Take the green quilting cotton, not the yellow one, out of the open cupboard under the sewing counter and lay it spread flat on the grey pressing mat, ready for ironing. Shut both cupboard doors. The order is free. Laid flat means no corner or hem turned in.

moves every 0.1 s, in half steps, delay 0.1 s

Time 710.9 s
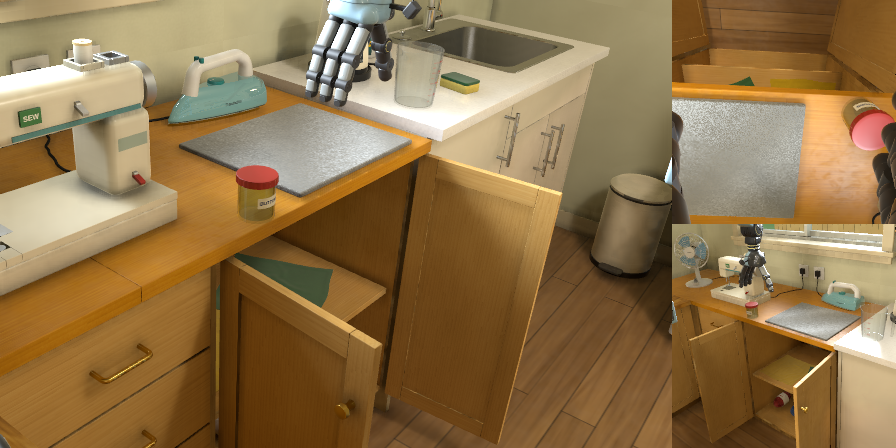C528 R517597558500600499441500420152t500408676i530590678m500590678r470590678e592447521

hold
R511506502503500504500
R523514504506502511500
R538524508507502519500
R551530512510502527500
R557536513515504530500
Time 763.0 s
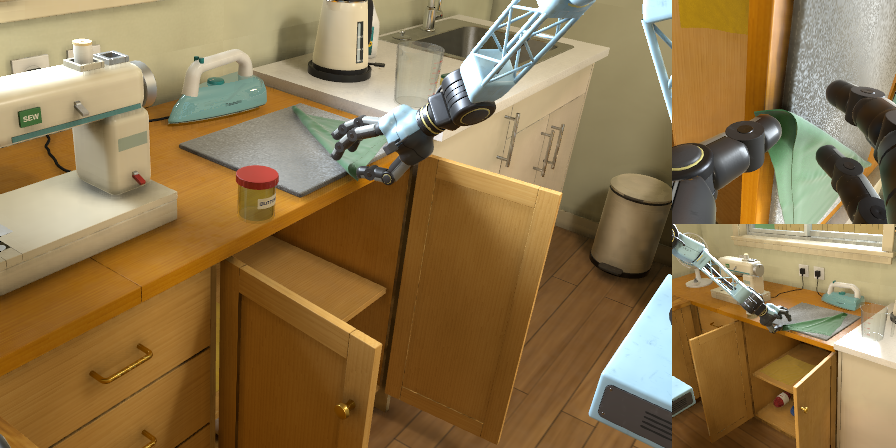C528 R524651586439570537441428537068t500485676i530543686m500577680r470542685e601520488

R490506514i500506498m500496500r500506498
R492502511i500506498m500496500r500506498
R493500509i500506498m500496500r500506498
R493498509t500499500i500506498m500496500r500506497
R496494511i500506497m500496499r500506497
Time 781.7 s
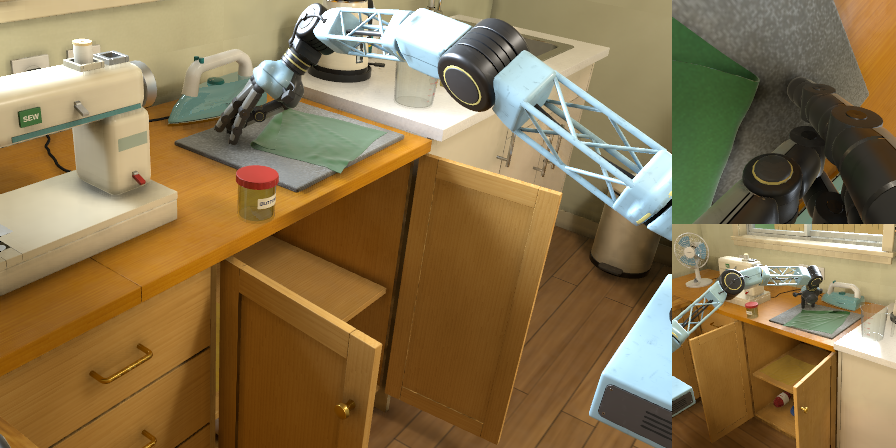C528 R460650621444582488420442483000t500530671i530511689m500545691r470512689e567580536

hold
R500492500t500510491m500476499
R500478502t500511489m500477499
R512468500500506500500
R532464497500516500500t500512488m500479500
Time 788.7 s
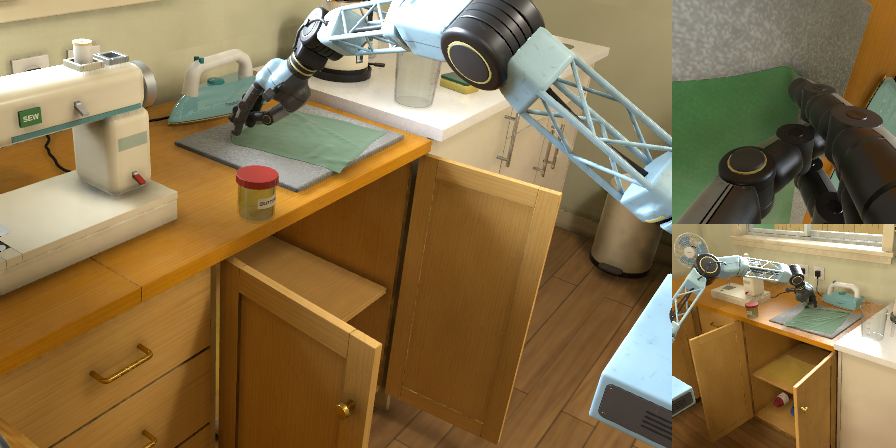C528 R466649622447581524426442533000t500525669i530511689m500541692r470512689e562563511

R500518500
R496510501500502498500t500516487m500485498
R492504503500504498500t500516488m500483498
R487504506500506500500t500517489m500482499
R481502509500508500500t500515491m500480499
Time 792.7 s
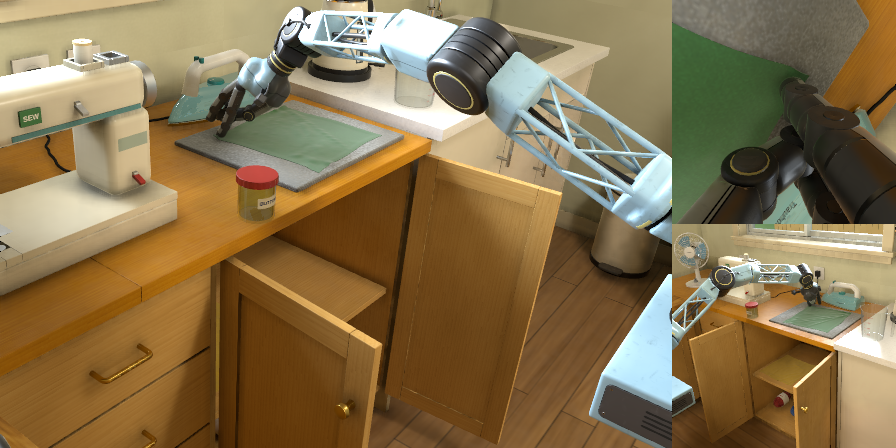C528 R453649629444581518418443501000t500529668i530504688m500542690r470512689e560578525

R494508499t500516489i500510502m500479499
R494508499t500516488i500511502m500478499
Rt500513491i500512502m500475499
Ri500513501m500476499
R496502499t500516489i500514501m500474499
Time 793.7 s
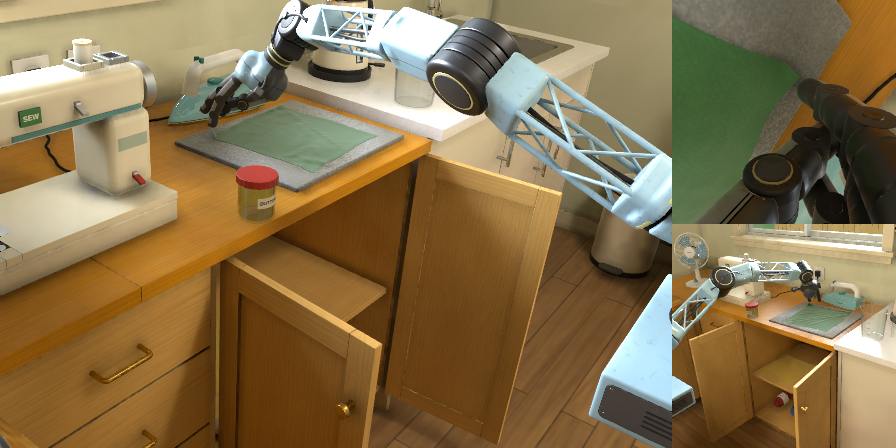C528 R452643629444581518418443501000t500532669i530515689m500548691r470512689e561577525

R535452502t500514489i500496500m500472499
R539448504m500473498
R537456504t500510492m500473498
R529466503
R516480501t500511492m500475498
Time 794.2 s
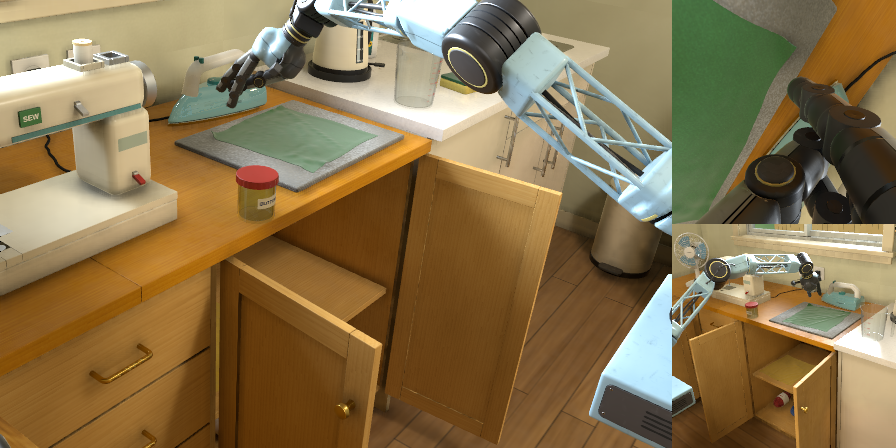C528 R461631630443581518418442501000t500532669i530511689m500547691r470512689e565567522

R508492501t500511490m500475498
hold
Rt500509490
Rm500477499
R496506499t500510489m500477499
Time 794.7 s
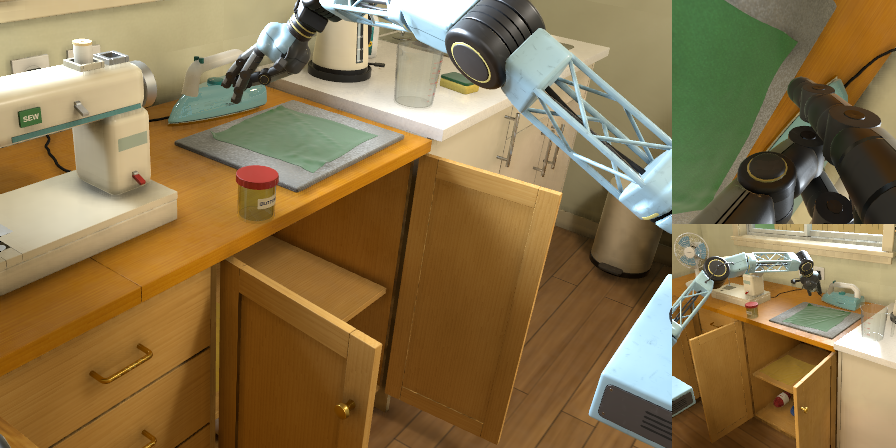C528 R462630630444581518418443501000t500531669i530511689m500545690r470512689e566566522

R488514498t500512487m500479500
R477526496t500511488m500479500
R471536495t500510489m500481500
R466538493m500482499
R465540494t500511489m500484499
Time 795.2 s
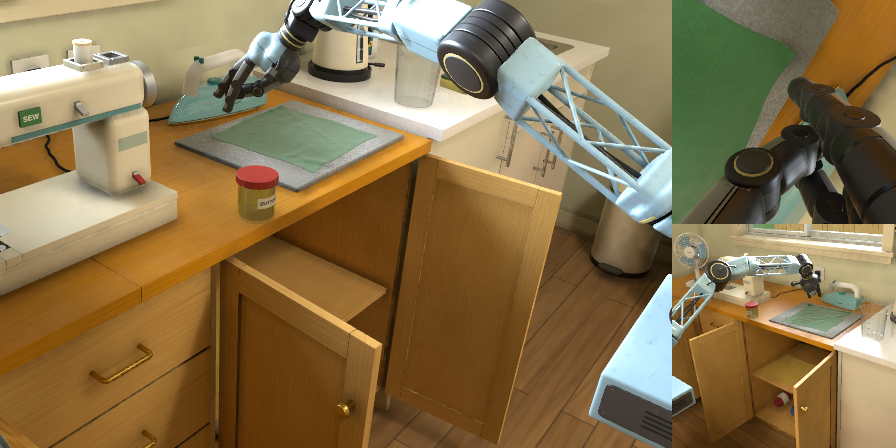C528 R456637629444581518418443501000t500528669i530511689m500543691r470512689e562572523

R467538495t500514488
R475536498t500512490m500484498e493526509
R482528499e496520511
R488524500t500510491e495516507
R490520500t500512489m500482498
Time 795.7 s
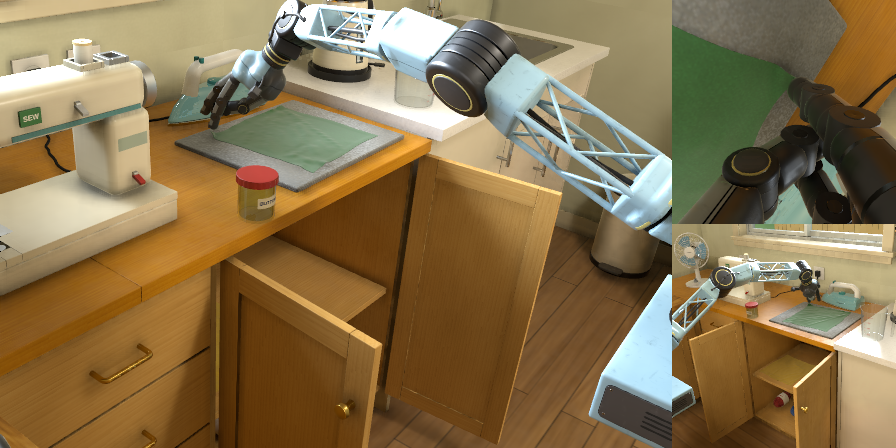C528 R450646628444581518418443501000t500528668i530511689m500541690r470512689e560580526

R494516501t500514487m500484499
R496516503t500512489
R494514501t500513490m500483500
R496508501t500515489m500481500
Rt500515490m500480500
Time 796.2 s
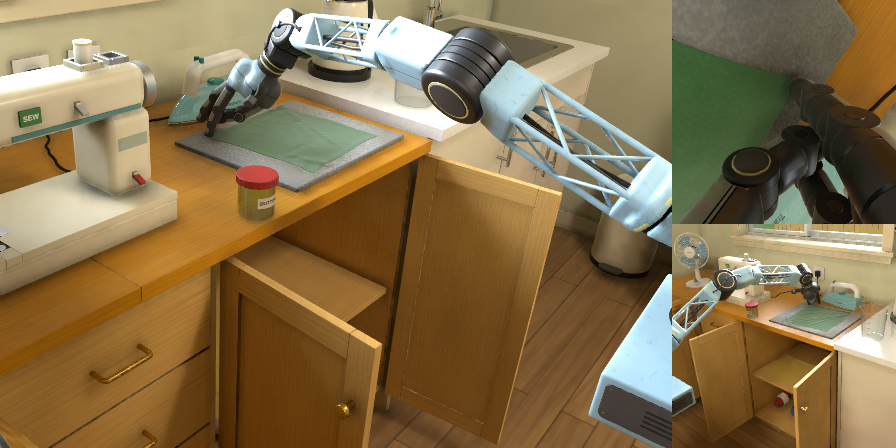C528 R448650629444581518418443501000t500529668i530511689m500543690r470512689e559582526

Rt500514490
Rt500513491m500477499
Rt500513491m500477499
Rt500514491
Rt500517488i500501500m500476499
hold
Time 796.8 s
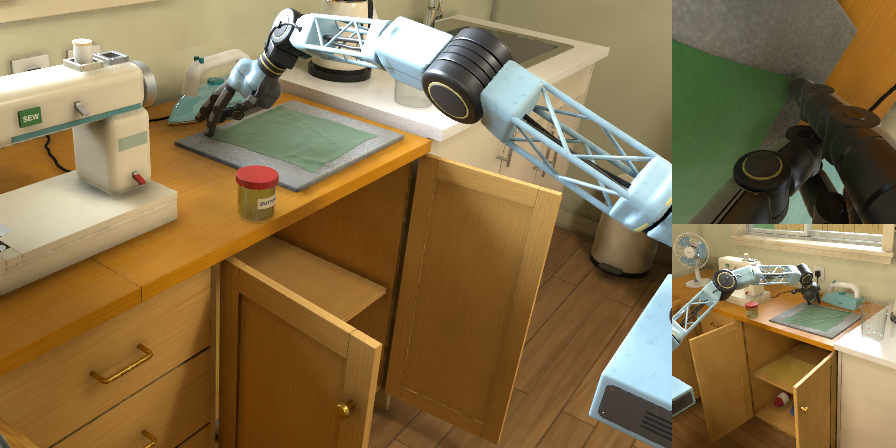C528 R448650629444581518418443501000t500530670i530511689m500546691r470512689e559582527

hold
R500492500t500515489
R500482500m500473499
R500468500m500472499
R506458499t500514490
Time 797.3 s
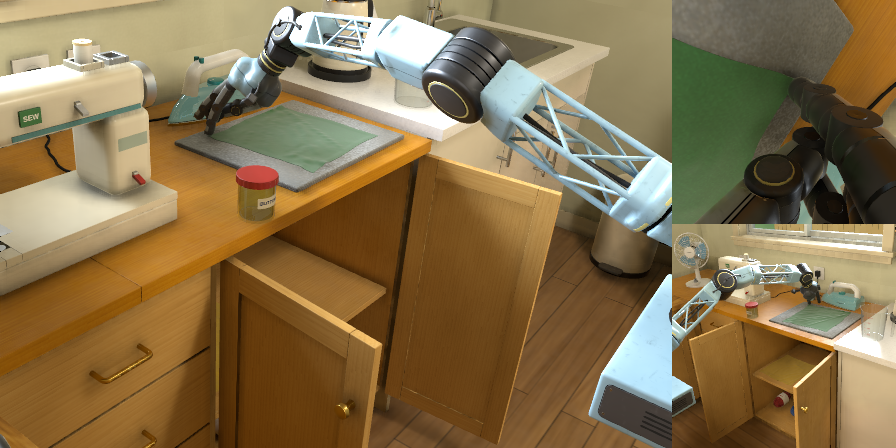C528 R448647629444581518418443501000t500532669i530512689m500548691r470512689e560581526

R528454499495500497500t500513491
R552454498493498495500t500511491m500473499
R569454499493496493500t500511492
R576458496491494493500m500474498
R579460497489494492500m500474498
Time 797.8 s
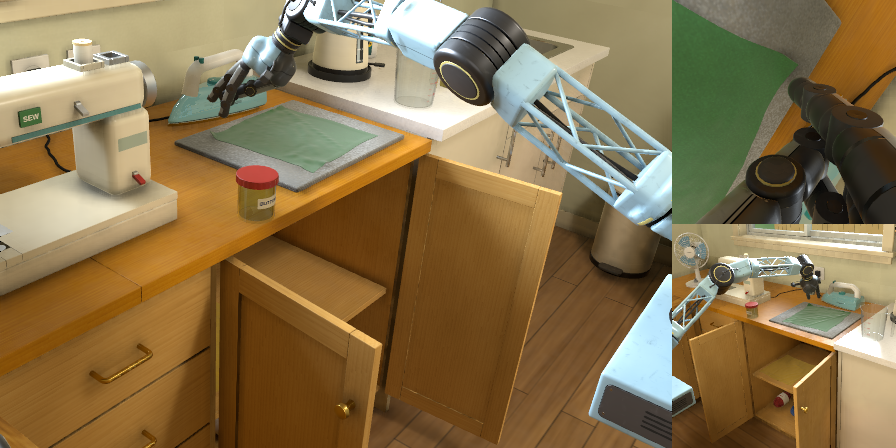C528 R460635628446583513416446502000t500532670i530512689m500548691r470512689e565569525

R581460499489496492500t500509493m500474498
R581460497490496491500m500475497
R576462496490494491500t500507494m500474497
R562468498491496493500t500509492e530470509
R544478499493498495500t500509491m500474498
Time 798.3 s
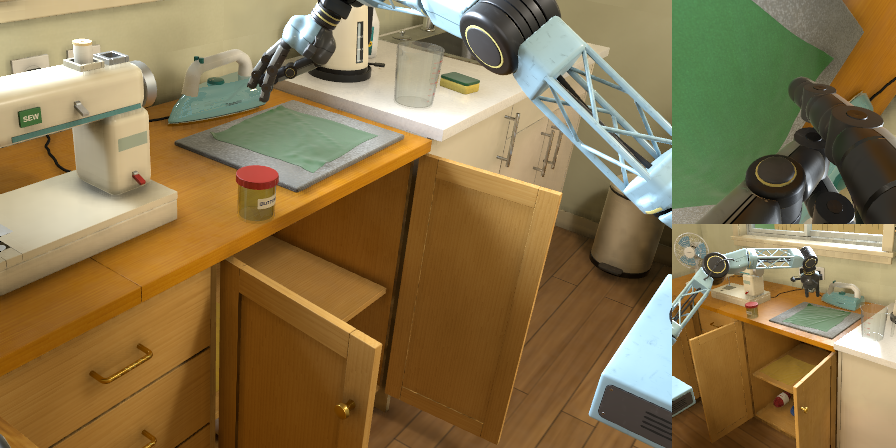C528 R481625627451587504413451502000t500533668i530512689m500546689r470512689e573558524

R524488500t500508491m500478499
Rt500508491m500469497
R500502502500498498500t500509489m500475499
R500500500t500511488m500480500
Rt500505493m500484500
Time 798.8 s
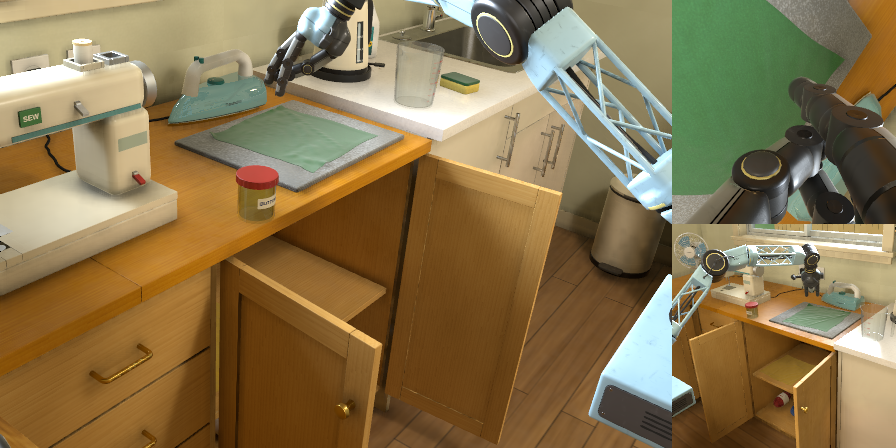C528 R485623627453588501412453502000t500530668i530512689m500543690r470512689e574557525

Rt500494501i500512502m500496501r500512502
Rt500458516i500532502m500516500r500530502
Rt500416519i500555497m500537494r500556497
Rt500387504i500563490m500550487r500564490
Rt500414496i500545490r500546490
